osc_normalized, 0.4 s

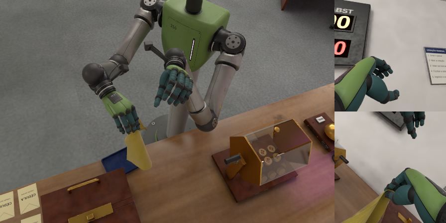R 627 149 387, 12 55 -83, 17 81 56, 0, tips 15 43 124, 22 53 126, 4 49 126, -12 48 122, -28 49 109. L 604 237 587, 94 24 -22, -6 -52 -85, 46, tips 15 -16 125, 21 -78 125, 4 -77 125, -13 -78 122, -27 -80 109. Camera 928 447 1094, -49 -29 -82, -59 81 6

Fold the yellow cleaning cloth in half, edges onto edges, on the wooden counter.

[0.001, -0.003, 0.019, -0.002, -0.001, 0.098, 1.00, 0.000, 0.000, 0.000, 0.000, 0.000, 0.000, 0.000, 0.000, 0.000, 0.000, 0.000, 0.000, 0.000, 0.000, 0.000, -0.166, 0.041, -0.541, -0.237, -0.021, -0.017, 0.03, 0.000, 0.000, 0.000, 0.000, 0.000, 0.000, 0.000, 0.000, 0.000, 0.000, 0.000, 0.000, 0.000, 0.000, 0.000]
